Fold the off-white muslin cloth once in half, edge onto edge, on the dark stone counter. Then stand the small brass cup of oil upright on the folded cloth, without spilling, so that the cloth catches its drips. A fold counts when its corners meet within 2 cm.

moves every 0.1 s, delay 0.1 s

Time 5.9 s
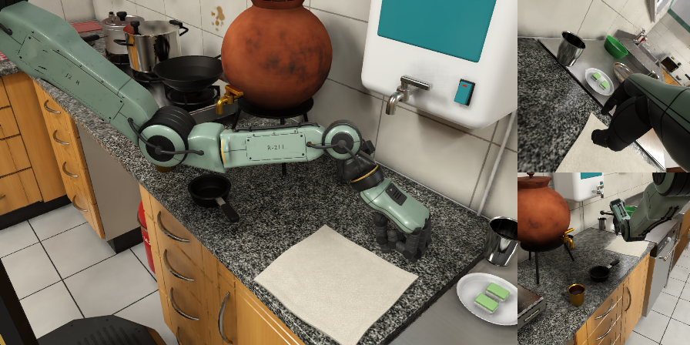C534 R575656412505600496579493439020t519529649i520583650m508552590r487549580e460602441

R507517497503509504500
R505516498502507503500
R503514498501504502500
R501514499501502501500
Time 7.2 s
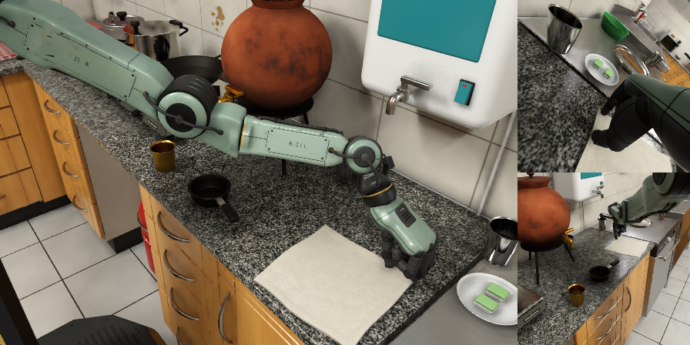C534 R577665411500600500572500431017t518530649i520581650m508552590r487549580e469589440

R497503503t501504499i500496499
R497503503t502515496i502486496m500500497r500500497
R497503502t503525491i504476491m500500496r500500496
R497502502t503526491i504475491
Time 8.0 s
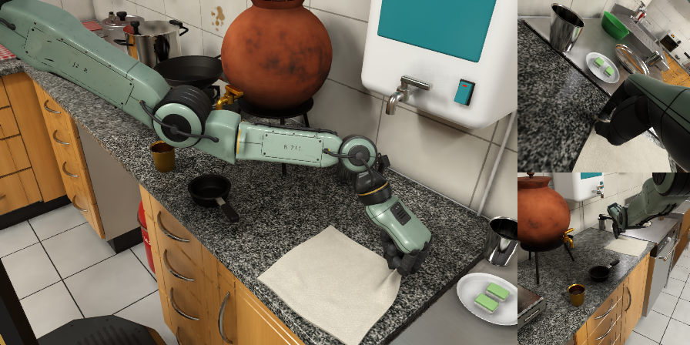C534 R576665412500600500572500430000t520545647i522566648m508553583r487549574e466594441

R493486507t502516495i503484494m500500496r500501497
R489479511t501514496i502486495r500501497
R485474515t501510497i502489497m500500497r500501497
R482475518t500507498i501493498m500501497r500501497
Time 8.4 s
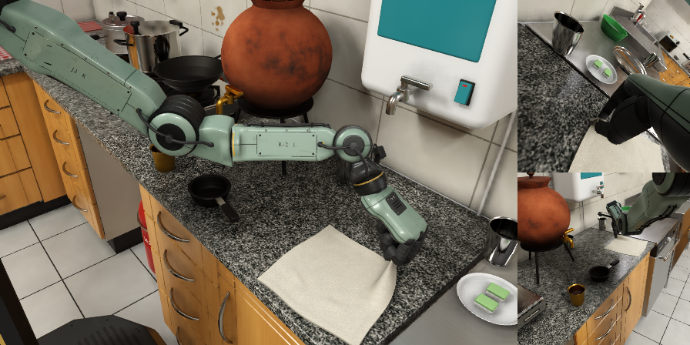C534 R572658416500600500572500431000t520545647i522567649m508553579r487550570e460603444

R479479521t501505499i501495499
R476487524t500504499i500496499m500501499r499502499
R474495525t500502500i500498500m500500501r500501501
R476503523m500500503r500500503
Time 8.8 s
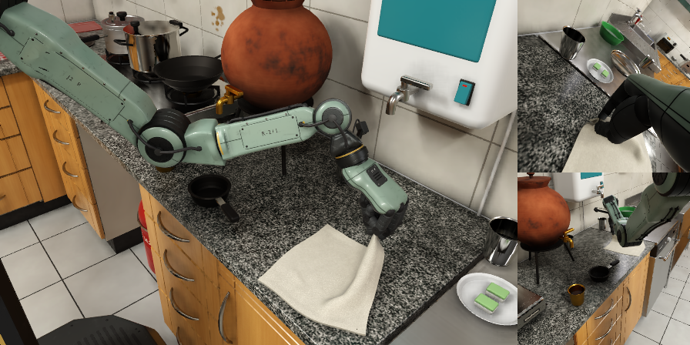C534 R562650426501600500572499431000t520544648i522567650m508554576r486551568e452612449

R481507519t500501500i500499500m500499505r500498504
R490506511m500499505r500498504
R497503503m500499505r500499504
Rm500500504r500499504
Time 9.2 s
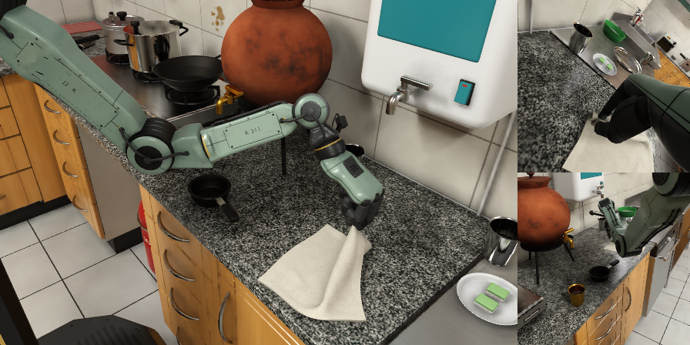C534 R556652432501600500572500431000t519544648i522568650m508553582r486549572e447616452

Ri500499500m500500504
Rt500501500r500500503
Rm500500502r500500502
hold
R499500501m500500501
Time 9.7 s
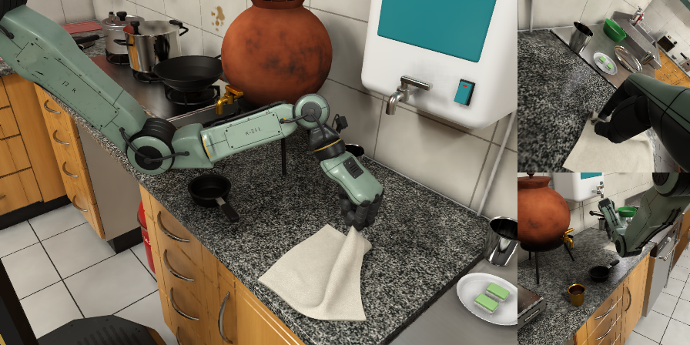C534 R556652432500600500572500431000t519543649i522568650m508552587r486549577e447616452

R496503504498500498500m500500501r500500501
R493508508495500495500
R491513512494500494500m500500501
R490516512494500493500
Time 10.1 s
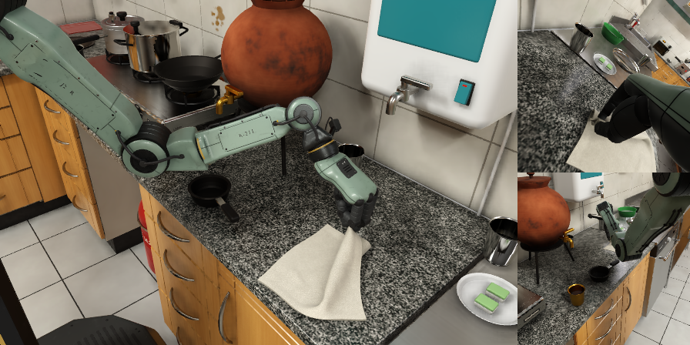C534 R553656435506600494572492431000t519543649i522568651m508552588r486549578e441621454

R492516509495500494500
R494515506496500496500
R497509504
R499503501499500499500
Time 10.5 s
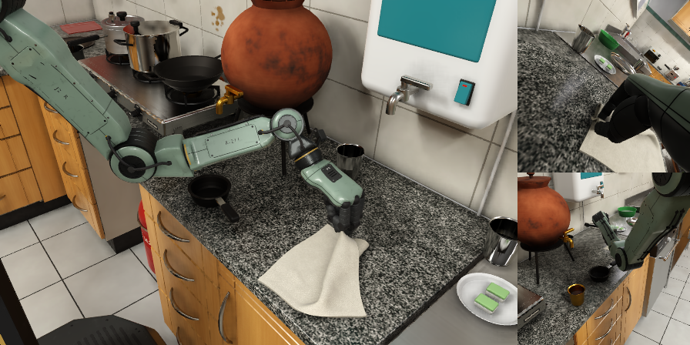C534 R551662438512599488571483432000t519544649i522568651m508552588r486549578e435625457

hold
R500500500
hold
Rt500498500i499503500m500500501r500500501
Rt500491500i499510500
Rt500486500i498515500m500500501r500500501
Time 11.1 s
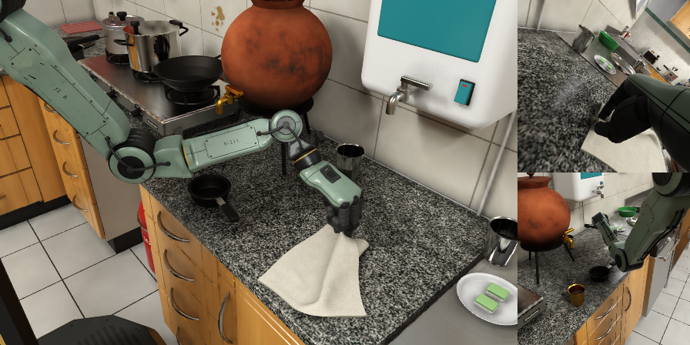C534 R551662438513598488571482432000t519543649i521569650m508552588r486549579e434625457

Rt500488500
hold
hold
hold
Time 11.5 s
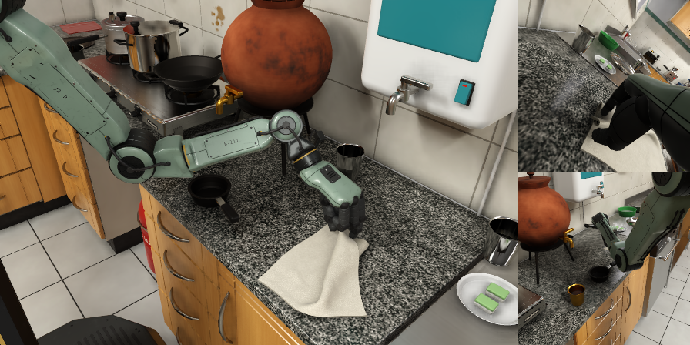C534 R551662438513598488571482432019t519529649i520583651m508552589r486549579e434625457

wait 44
R500499500
hold
R500498500
R500492500
R500483499
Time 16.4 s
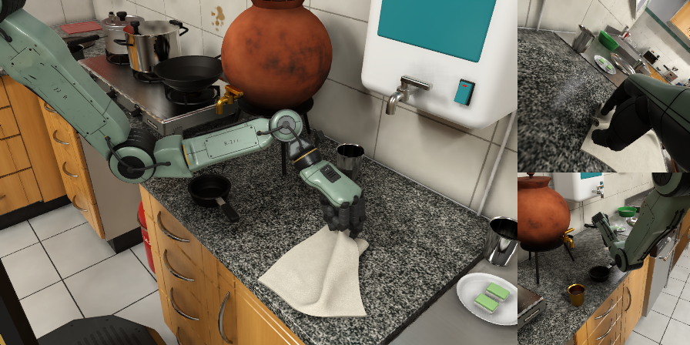C534 R551660438513598488571482432019t519529649i520583651m508552589r486549579e435625457

R499475494500497501500
R499472487501494502500
R498478477501490502500
R498487469501487503500
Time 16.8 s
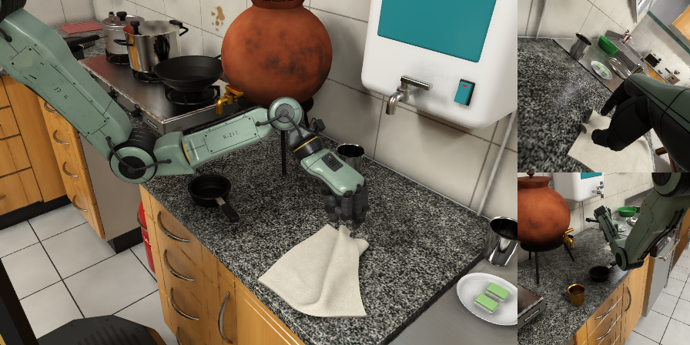C534 R551650434512599489576484437019t519529649i520583651m508552589r486549579e436625453

R497494466501485503500
R498495466502485503500
R497496466502485503500
R497495466501485503500
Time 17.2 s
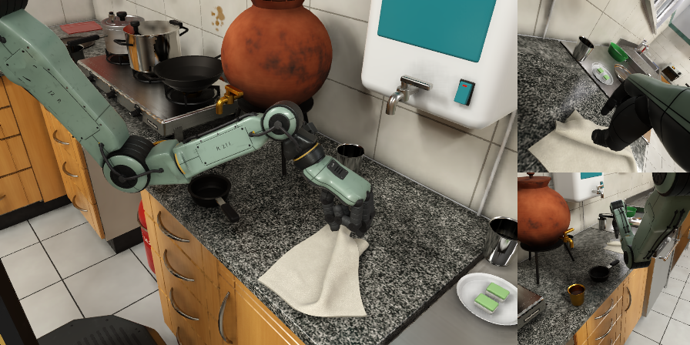C534 R549647419509599494589489455019t519529649i520583651m508552589r486549579e436624443

R497496467501485503500
R497496466501485503500
R498495466502485503500
R498496467502485503500
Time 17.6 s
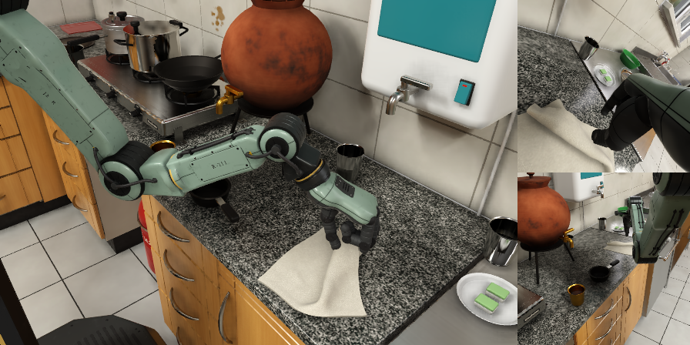C534 R547645404505600497597494478019t519529649i520583651m508552589r486549579e439620432

R497496468501486503500
R497496471501487503500
R498496477501489502500
R499498483501492501500
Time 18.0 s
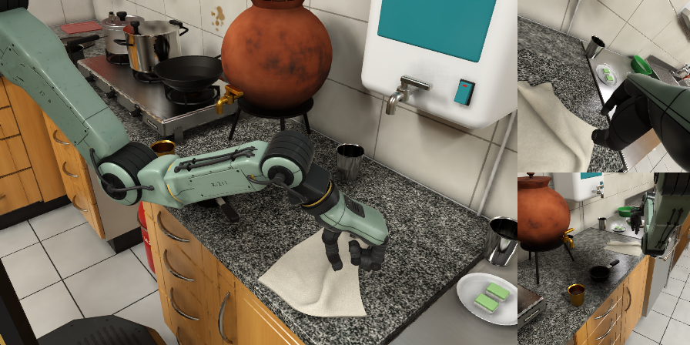C534 R546643390501600500600499501019t519529649i520583651m508552589r486549579e443614422

R499499491
hold
hold
R500500500
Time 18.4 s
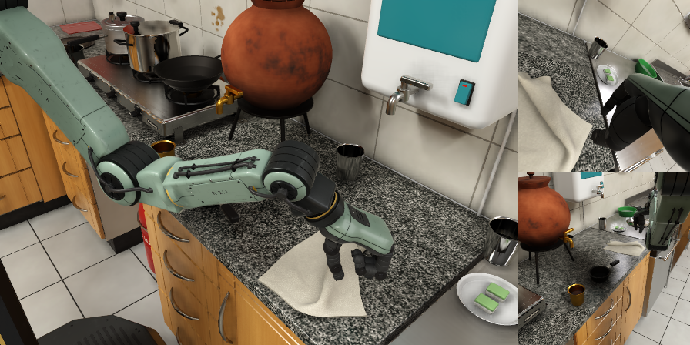C534 R546643387500600500600500504019t519529649i520583651m508552589r486549579e443612420

hold
R500504500
R500514500
R500523500
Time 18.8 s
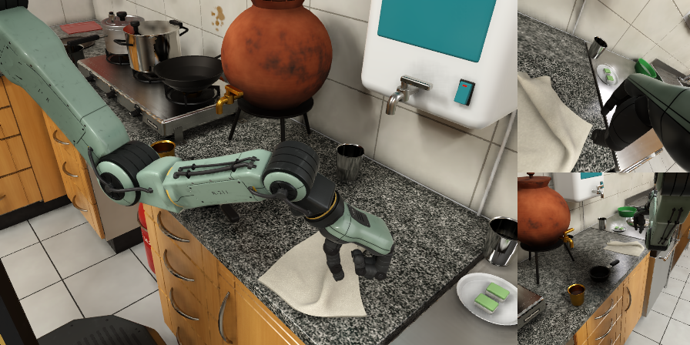C534 R546646387500600500600500504019t519529649i520583651m508552589r486549579e443613420

R501528500
R501529500
R500526500
R500520500
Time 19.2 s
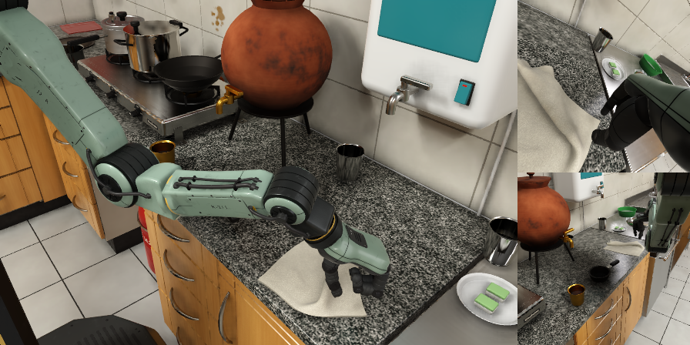C534 R546658387500600501600500504019t519529649i520583651m508552589r486549579e441615421

R500515500
R500512500
R500511500
R499509500
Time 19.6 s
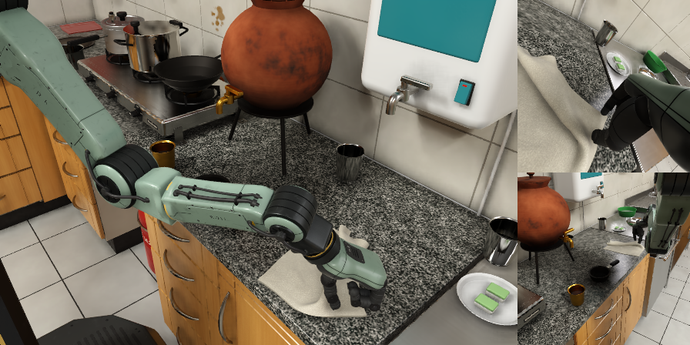C534 R546664387500600500600500504019t519529649i520583651m508552589r486549579e441615421

hold
Ri500501499
R500504500500500501500t501499500i500501499
hold
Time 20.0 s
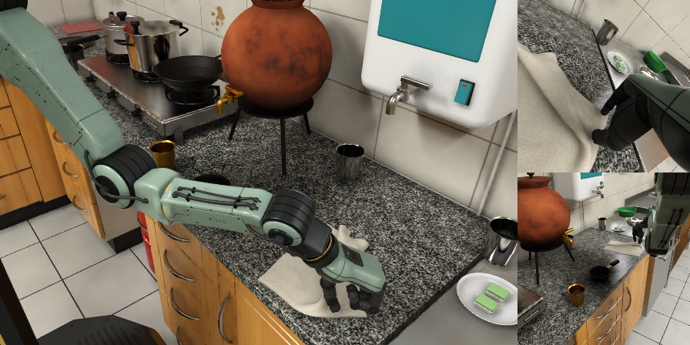C534 R546665387501600500600499504019t519529649i520583650m508552589r486549579e441615421

Rt501499500
Rt501503500i500499500
R498503500t500506500i500495500
R496503500t500510501i501492501
R496502500t500511500i501490501
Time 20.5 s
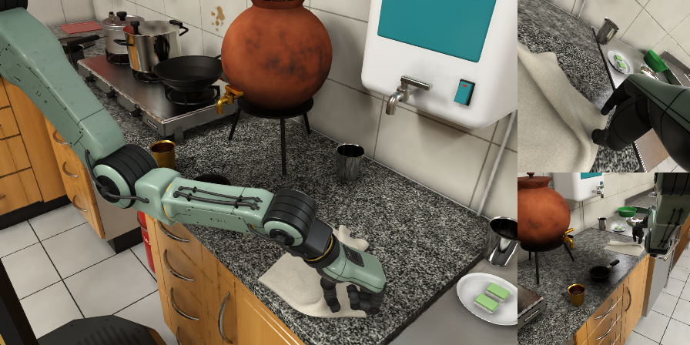C534 R546665387500600500600500504013t519533649i520580650m508552589r486549579e440616422

R497503500t500503500
R497503500t501511497i501489497m500500499r500500499
R496503500t502521493i503480493m500500496r500500496
R496503500t503526491i504477491
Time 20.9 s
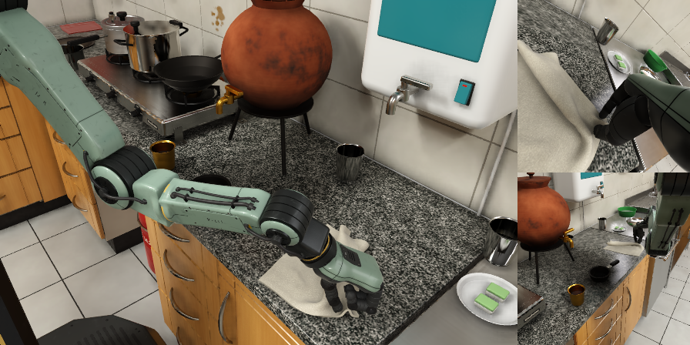C534 R545665387500600500600500504000t520543648i522569649m508552589r486549579e439616422

Rt502519493i503483493m500500496r500500496
Rt502517494i503484494m500500496r500500497
R497498501500502500500t502515495i503486495m500500496r500500497
R494492502500504500500t501513496i502488496m500500496r500501497
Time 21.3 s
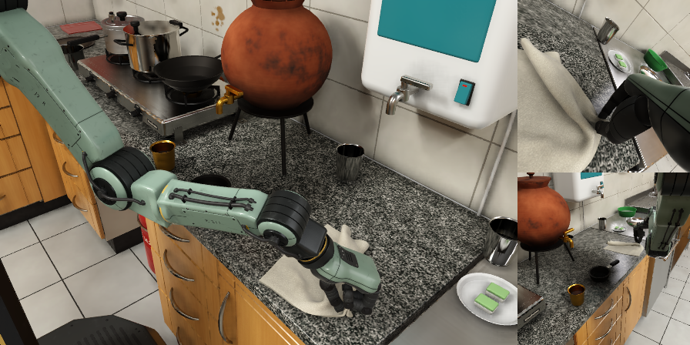C534 R544665387500600500600500503000t520546647i522567648m508553583r486549574e438617422

R491486504500507500500t501511496i501490496m500500496r500501497
R489482505500509500500t500509497i500492497m500500496r500501497
R488484505500510501500t501506498i501494498m500500497r500501497
R489487505500511501500t501505499i501495499m500501497
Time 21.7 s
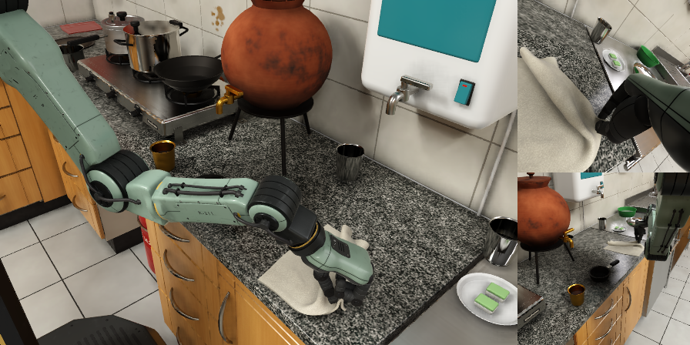C534 R540658389501600500600499492000t519546647i522567649m508553578r486550570e434621426

R489491505500511501500t501504499i501496499r500501498
R489493504500511500500t501504499i500497499r500501499
R490494504500511500500t501503499i500498499m500500501r500501500
R490495504500510501500t501501500i500499500m500500502r500500502
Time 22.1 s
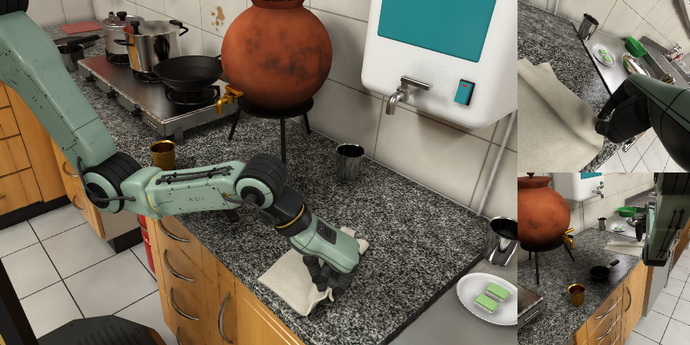C534 R535654391501600500597499474000t519546648i522568649m508554576r486551568e430625430

R490496504500510501500t501501500i500499500m500499504r500499503
R490497504500511500500i500499500m500499504r500498503
R489498505500511500500t501501500m500499504r500499503
R489499505500511501500t501500500i500501500m500500503r500499503
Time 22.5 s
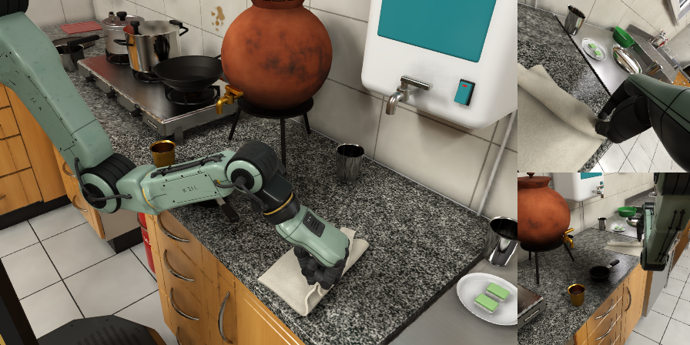C534 R530653393501600500591499458000t519545648i522568649m508553580r486550571e426628434

R489501505500511501500m500500503r500499503
R489501504499511501500t501499500m500500503r500499503
R489501504499510500500m500500503r500500503
R490501504500509500500t500501500i500499500r500500502
